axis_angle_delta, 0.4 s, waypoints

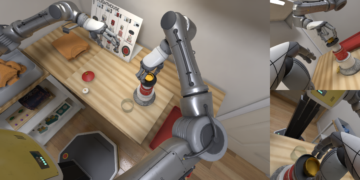R 623 -125 1044, 0 1 -100, -89 45 0, 55, tips 13 15 134, 25 86 135, 7 86 135, -11 43 71. L 647 158 1046, 14 -45 -88, -26 84 -47, 99, tips 9 7 133, 26 -109 135, 7 -109 135, -11 -43 71. Base. Camera 324 -247 1537, 36 24 -90, 60 -80 3

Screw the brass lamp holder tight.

right position: 0.0 0.1 -0.2; rotation: -0.10 0.04 0.99 6.4; gripper: 2.6; thumb: 0.1 1.3 -0.1; index: 0.0 -1.0 0.0; middle: 0.0 -1.1 0.0; ring: 0.0 0.0 0.0
left position: 0.0 0.0 0.0; gripper: 9.9; thumb: 0.0 0.0 0.0; index: 0.0 0.1 0.0; middle: 0.0 0.0 0.0; ring: 0.0 -0.1 0.0
base: 0.0 0.0 0.0
